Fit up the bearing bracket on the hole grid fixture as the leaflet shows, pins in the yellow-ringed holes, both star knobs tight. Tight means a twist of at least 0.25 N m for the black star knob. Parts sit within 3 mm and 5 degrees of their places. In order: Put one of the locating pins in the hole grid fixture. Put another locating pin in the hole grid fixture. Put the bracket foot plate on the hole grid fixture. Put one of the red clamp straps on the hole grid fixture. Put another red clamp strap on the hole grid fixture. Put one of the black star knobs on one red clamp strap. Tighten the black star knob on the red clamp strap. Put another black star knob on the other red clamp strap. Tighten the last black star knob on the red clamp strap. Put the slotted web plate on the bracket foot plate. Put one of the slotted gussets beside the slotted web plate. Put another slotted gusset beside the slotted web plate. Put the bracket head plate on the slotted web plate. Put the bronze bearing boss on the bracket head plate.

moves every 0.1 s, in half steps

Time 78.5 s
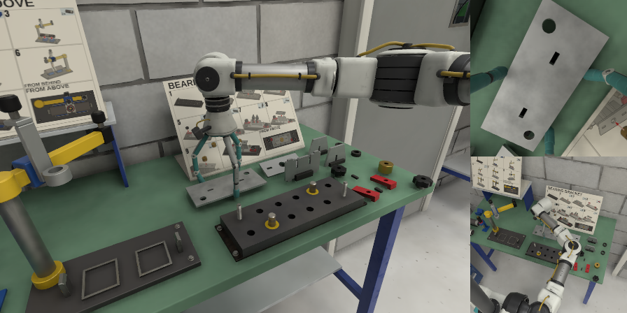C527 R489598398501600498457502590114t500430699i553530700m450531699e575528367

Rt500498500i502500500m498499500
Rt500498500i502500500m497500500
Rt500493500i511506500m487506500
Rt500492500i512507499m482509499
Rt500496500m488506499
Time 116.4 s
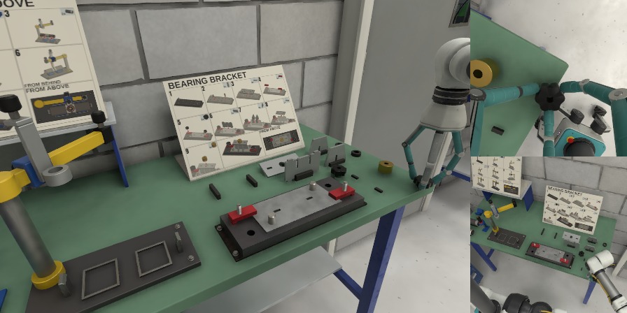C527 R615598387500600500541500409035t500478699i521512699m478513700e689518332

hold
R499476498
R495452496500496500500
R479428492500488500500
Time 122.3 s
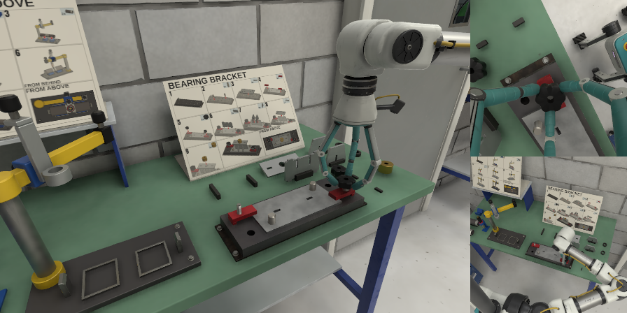C527 R560586374501600499438501422033t500480698i521511699m480514698e649523365

R495498496503656498500
R493498497504656500500
R493498497504656500500i455485480m540475480e502498499
R492498498504654500500
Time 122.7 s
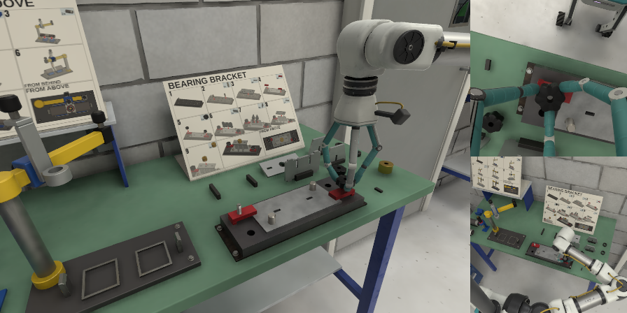C527 R560587373502600500402502481033t500479698i521511698m480513698e649523365

R493498500503654501500
R494498502503656501500
R494498502503656501500e508500497
R495498503504656500500
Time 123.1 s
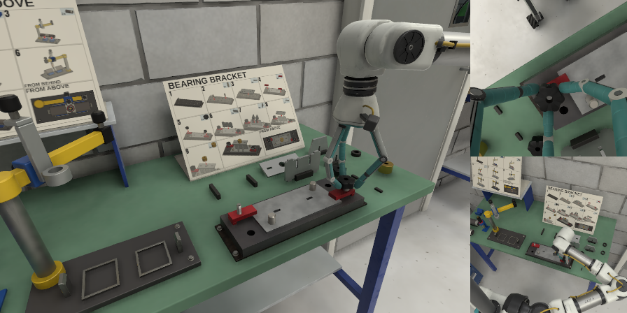C527 R560587373502600499425502566033t500479699i520511698m479512698e649523365

R495498503504656500500
R496498505504656500500
R496498505504656500500m542479481e508498497
R498498504504656500500
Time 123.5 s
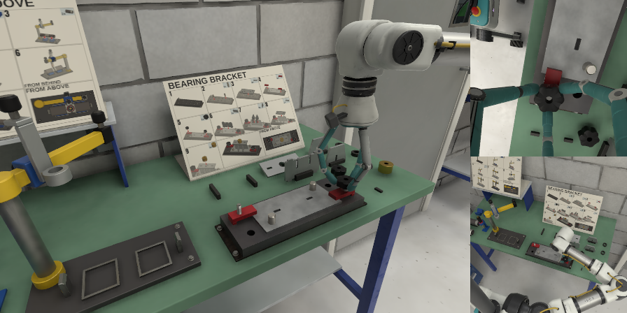C527 R559587373502600499496501600033t500479699i519512698m478511699e649523366

R498498504504656500500
R500498504502656499500
R500498504502656499500
R502498503502652499500t500528490i459483481m544480480e503498498
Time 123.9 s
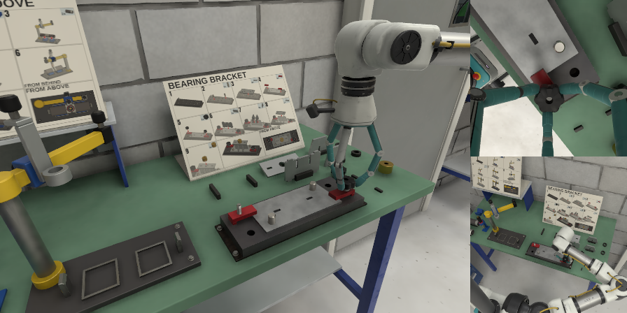C527 R559587373502600498570500572033t500479698i519512698m477511699e649523366

R501498502503616498500
hold
hold
R502498499502512499500
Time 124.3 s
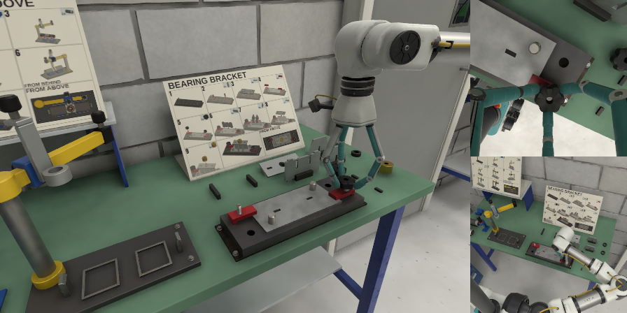C527 R559587373502600499592499539033t500479698i519512698m478512699e649522366

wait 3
Rt500522493i466486486m536484485
Rt500508498i486494496m514494496
Rt500499500i500500501m499500500
Rt500499500i501501500m499500500
Rt500499500i501501500m499501500
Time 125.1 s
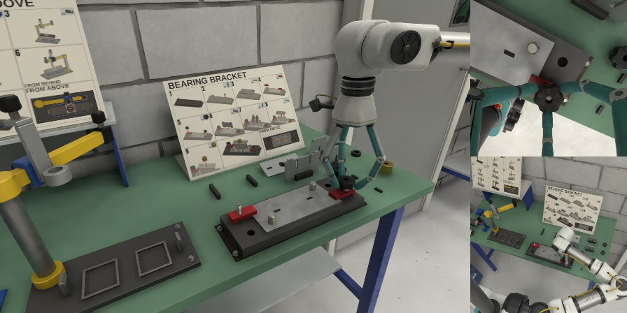C527 R559587373502600499593499538038t500476699i521513699m475512699e649522366

Rt500499500i501502500m499501500
Rt500495500i504503500m497503500
Rt500492500i506503500m496504500
Rt500493500m497503500
Rm500501500
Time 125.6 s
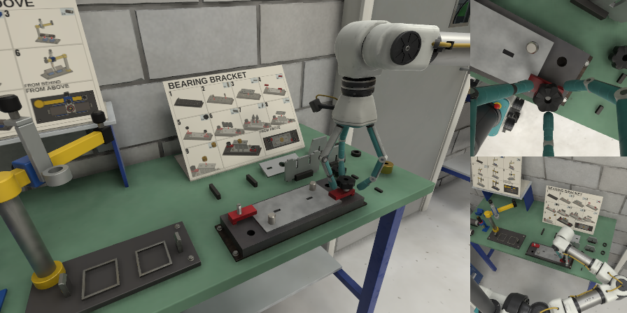C527 R559587373502600499593499538051t500468699i527516699m471516699e649522366

R499498498500496500500i501500501
R499498498500458500500
R499498498498414501500
R498498497498374501500
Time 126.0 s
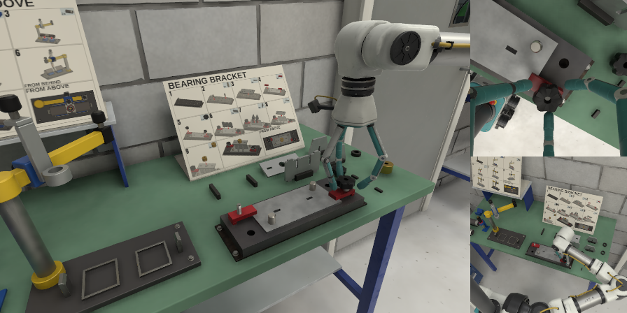C527 R559587374502600499585499552052t500467699i528516700m472516699e649522366

R500498496498354501500t500500501e503498498
R500498496498346501500
R501496497498342501500
R501496497496342500500
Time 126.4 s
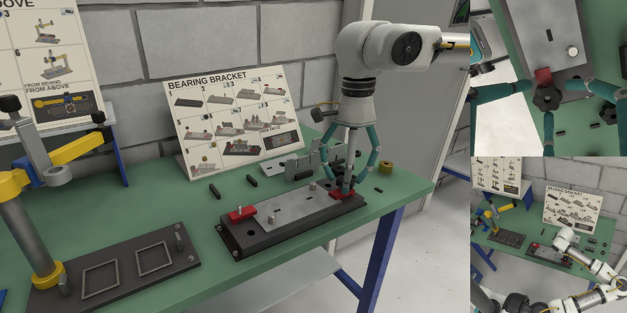C527 R559587373502600500525500597052t500467700i528516700m472516699e649522366

R499496498497342499500
R499498498497342499500e506498498
R498498497498342501500
R498498497498340501500
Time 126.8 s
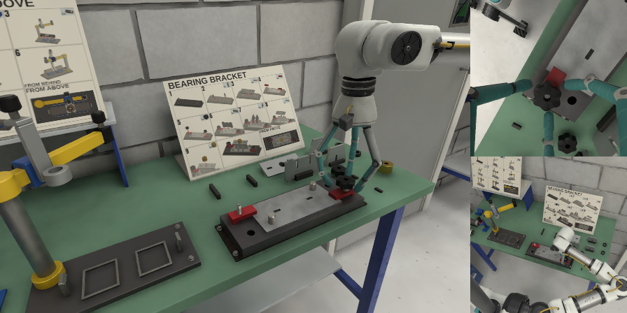C527 R559587374502600500445501584052t500467700i528516700m472516699e649522366

R500498496497340499500
R499498498497340499500
R499498498497342499500e506498498
R499498498497342499500
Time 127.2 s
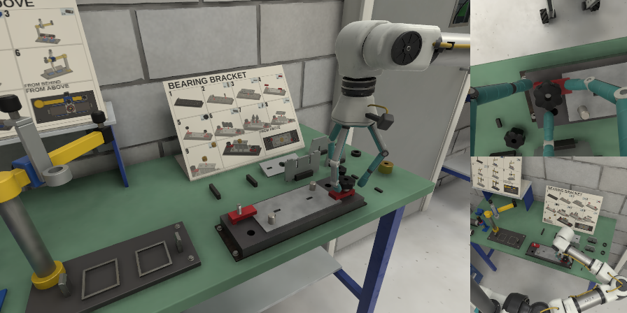C527 R559587373502600500401502516052t500467700i528516700m472516699e649523366

R501498497498342501500
R501498497498340501500
R499498498498340501500
R499498498497340499500e506498498
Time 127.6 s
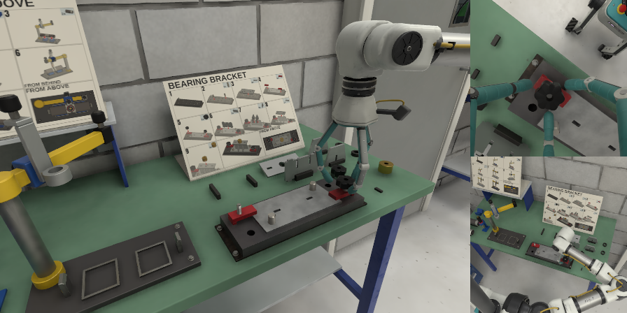C527 R559587373501600500422501438052t500467700i528516700m472516699e649523365

R498498497497342499500
R498496497497342499500
R498496497498342501500
R499496498498342501500
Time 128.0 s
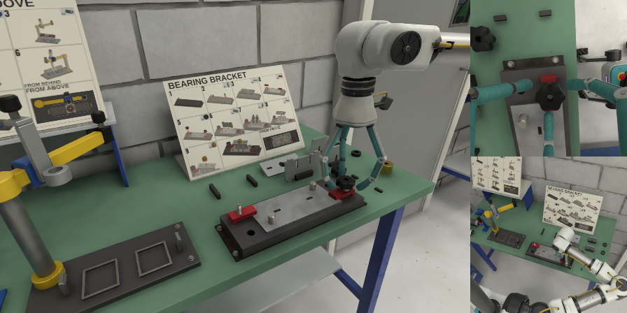C527 R559587373501600500493500400052t500467700i528516700m472516699e649523366

R501498497498340501500e503498498
R501498497498340501500
R501498497498340501500
R498498497498342501500
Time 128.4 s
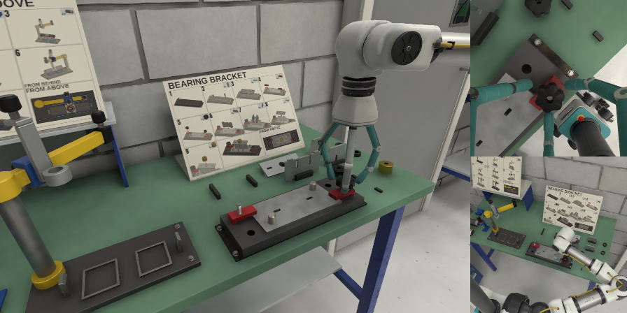C527 R559587373501600500569499428052t500467700i528516700m472516699e649522365

R501498497498346501500
R502498496498372501500e511498495
R505496497501406502500
R505496497502446503500
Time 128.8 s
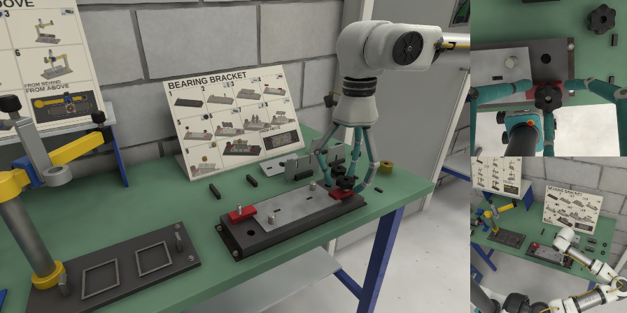C527 R560587373501600499600499490052t500467700i528516700m472516699e650523365

hold
R502498496501490502500
hold
R498498497500498500500
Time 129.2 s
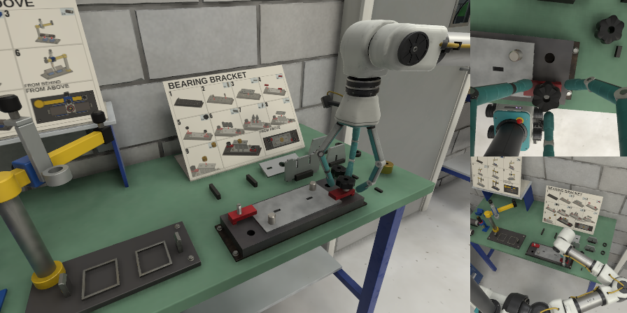C527 R560587373500600500600500502052t500467700i528516700m472516699e651522365

hold
hold
Rt500503500i498499500m501499501
Rt500509500i493496500m506496501
Rt500513500i490494500m510494500
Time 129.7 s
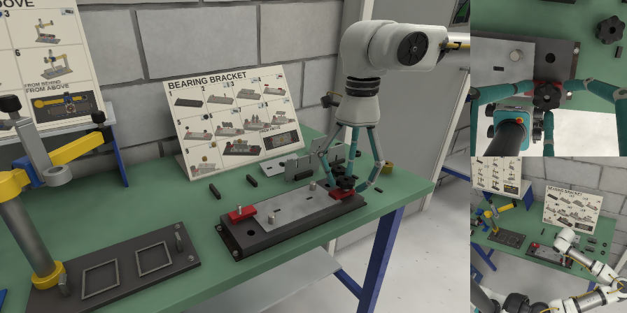C527 R560587373500600500600500502049t500469700i526516700m473516700e651522365

Rt500504499i495497499m505497499
Rt500512496i486492495m514492495
Rt500523491i473484488m528484488
R501496497500506500500t500532487i464479482m538478481
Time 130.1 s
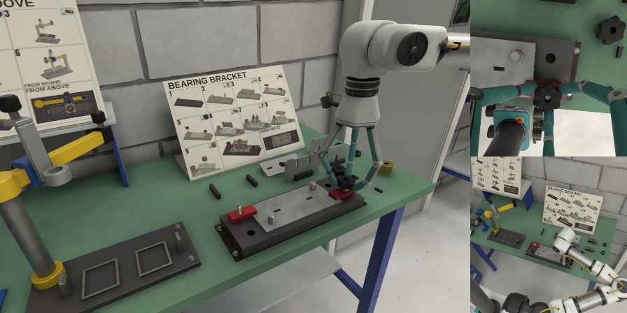C527 R560587373500600500600500502034t500476699i519511698m480512699e651522365

R501496497500540500500m537478482
R501494497500582500500
R501494497500620500500t500530489i464480483
R501494497500640500500m535477482
